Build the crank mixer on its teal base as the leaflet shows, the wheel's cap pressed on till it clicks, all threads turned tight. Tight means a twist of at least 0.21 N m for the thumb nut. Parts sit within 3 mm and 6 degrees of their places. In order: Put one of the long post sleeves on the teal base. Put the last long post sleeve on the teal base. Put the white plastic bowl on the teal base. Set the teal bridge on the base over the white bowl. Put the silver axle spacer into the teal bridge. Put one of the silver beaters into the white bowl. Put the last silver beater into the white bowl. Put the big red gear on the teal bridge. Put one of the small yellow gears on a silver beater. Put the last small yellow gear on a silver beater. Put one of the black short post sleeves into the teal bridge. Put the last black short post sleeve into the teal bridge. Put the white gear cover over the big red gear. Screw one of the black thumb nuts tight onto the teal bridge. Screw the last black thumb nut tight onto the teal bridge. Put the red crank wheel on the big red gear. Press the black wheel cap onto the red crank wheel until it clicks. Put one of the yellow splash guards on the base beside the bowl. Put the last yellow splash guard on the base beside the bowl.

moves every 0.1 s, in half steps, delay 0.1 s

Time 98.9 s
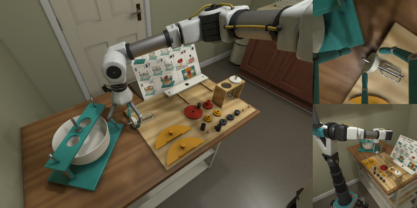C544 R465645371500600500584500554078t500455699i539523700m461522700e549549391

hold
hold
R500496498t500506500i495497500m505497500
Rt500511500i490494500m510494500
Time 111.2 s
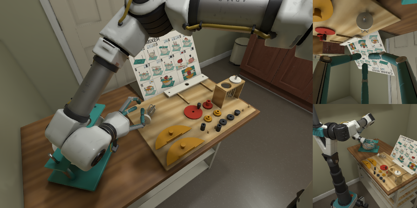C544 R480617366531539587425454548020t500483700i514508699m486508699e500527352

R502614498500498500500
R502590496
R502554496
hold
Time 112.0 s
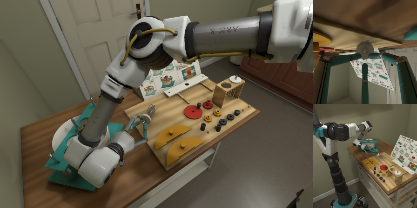C544 R480639366530539587425454547020t500483700i514508699m486508699e499544346

R509522530
R511534536500502500500
R511534528
R506524514
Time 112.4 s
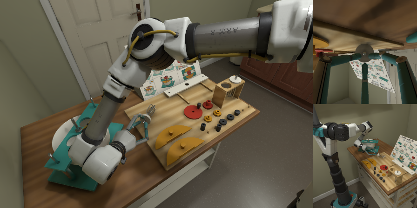C544 R481643371531539587425454547020t500483700i514508699m486508699e500546348

hold
hold
hold
Rt500503500i498499500m502499500
Rt500505500i496498500m504498500
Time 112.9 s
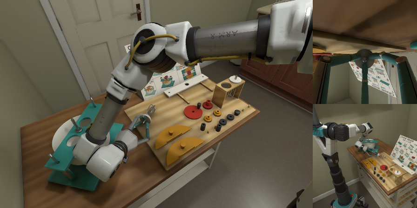C544 R481645372531539587425454547020t500483700i514508699m486508699e500548348

Rt500505500i496498500
Rt500505500i496498500m504498500
Rt500505500i496498500m503498500
Rt500505500i496498500m503498500
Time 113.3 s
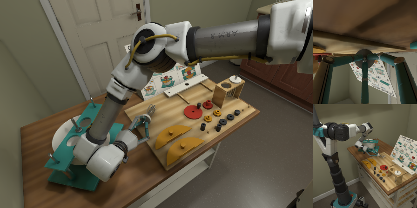C544 R481645372531539587425454547009t500490700i510506699m490506699e500547348

Rt500501500i496497500m499500500
Rt500504499i497497499m504497499
Rt500510496i489493495m512493495
Rt500513494i486492493m516491493
Rm514492494
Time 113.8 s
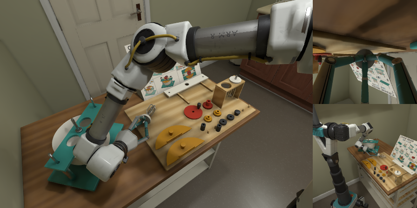C544 R481645372531539587425454547005t500492700i507504700m491505699e500547348

Rm514491494
Ri486492494
Rt500512496i486492493
Ri485492493m515491494
hold
Rt500513495i485491493m516490493
Ri484491493
Rt500514495
Ri483491492m517490492
Rm517489492
Ri482490492m518489492
hold
R500484498t500515494i481490491
R500458498i481489491m519488491
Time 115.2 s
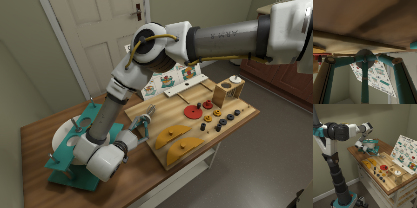C544 R481645372531539587425454547004t500493699i507504699m492505699e500547348

R500422498t500516494
R502388496
R502366496
R502354496
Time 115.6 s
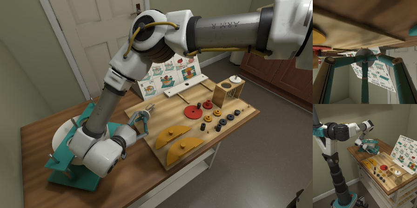C544 R481633372530539587425454547003t500493699i507504699m492505699e501535353

R494356494496502500500
R480360490488500504500
R462376485476502507500
R444398481466500511500
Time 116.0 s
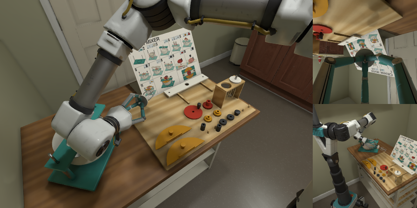C544 R480612372530542586425454548003t500493699i507504699m492505699e503521357

R433416478460502513500
R427428478456500515500
R425432478454500515500
R425432478454500517500
